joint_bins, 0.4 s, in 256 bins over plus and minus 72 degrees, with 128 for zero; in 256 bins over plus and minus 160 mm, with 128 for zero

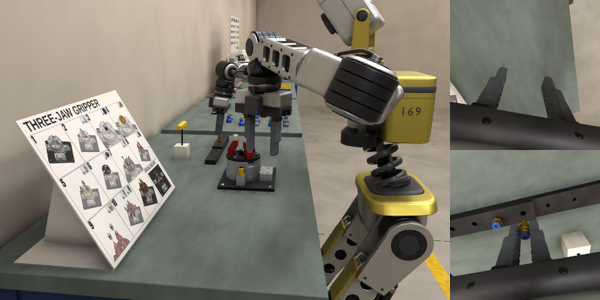R joints 93 63 -91 105 -94 85 -137, 459 -302 941, 14 0 -99, 1 100 0, 14. L joints 122 76 -99 136 -68 99 -59, 280 264 1029, 0 0 -100, -86 51 0, 50. Torso joints 382. Base. Camera 242 1135 1257, 13 -96 -26, -99 -13 0

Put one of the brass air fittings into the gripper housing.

131 129 132 150 131 135 148 0 128 128 128 128 128 128 128 117 128 128 128 128
